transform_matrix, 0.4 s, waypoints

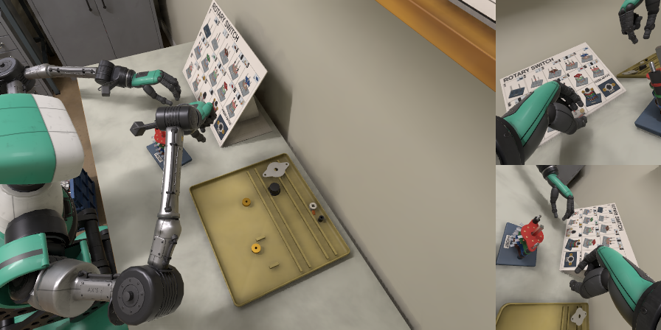R 583 -34 166, 26 -3 -96, 36 93 7, 7, tips 16 31 124, 16 63 126, 7 43 74, -10 41 66, -21 39 59. L 569 224 78, 50 -43 -75, -75 22 -63, 20, tips 15 -30 124, 21 -64 125, 4 -65 125, -12 -65 122, -27 -67 109. Base. Camera 432 -577 806, 27 51 -82, 89 -45 2
right matrix: -0.893 0.365 0.264 0.583 0.371 0.928 -0.029 -0.034 -0.256 0.072 -0.964 0.166; gripper: 0.007; thumb: 0.016 0.031 0.124; index: 0.016 0.063 0.126; middle: 0.007 0.043 0.074; ring: -0.010 0.041 0.066; little: -0.021 0.039 0.059
left matrix: -0.434 -0.747 0.504 0.569 -0.876 0.218 -0.431 0.224 0.213 -0.628 -0.749 0.078; gripper: 0.020; thumb: 0.015 -0.030 0.124; index: 0.021 -0.064 0.125; middle: 0.004 -0.065 0.125; ring: -0.012 -0.065 0.122; little: -0.027 -0.067 0.109
base: 0.000 0.000 0.000

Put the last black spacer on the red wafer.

right matrix: -0.875 0.213 0.434 0.676 0.211 0.976 -0.054 -0.164 -0.435 0.044 -0.899 0.125; gripper: 0.008; thumb: 0.016 0.032 0.124; index: 0.015 0.062 0.126; ring: -0.010 0.041 0.065
left matrix: -0.433 -0.747 0.503 0.569 -0.876 0.217 -0.431 0.224 0.213 -0.628 -0.749 0.078; thumb: 0.015 -0.029 0.124; middle: 0.004 -0.064 0.125
